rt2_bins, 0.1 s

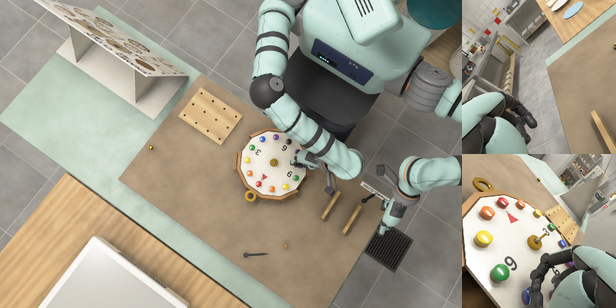R 392 74 54, 1 0 -100, 8 -100 0, 0, tips 14 34 90, 20 40 90, 5 38 53. L 420 332 142, 0 0 -100, -94 -33 0, 24, tips 14 -14 90, 13 -65 92, 5 -36 62. Base. Camera 753 43 1289, -21 -13 -97, -57 82 1

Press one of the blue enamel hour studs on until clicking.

0 128 128 128 128 128 128 254 128 128 128 128 128 128 128 128 128 128 128 128 128 128 128 176 128 128 128 128 128 128 128 128 128 128 128 128
